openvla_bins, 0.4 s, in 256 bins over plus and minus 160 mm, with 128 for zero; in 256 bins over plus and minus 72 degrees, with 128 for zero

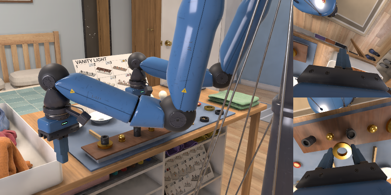R -34 74 1142, 1 95 31, -77 20 -61, 55. L -231 164 761, 0 95 30, -61 24 -75, 0. Base. Camera 1319, 0 -95 -31

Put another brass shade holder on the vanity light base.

109 133 112 128 128 128 123 128 128 128 128 128 128 0 128 128 128
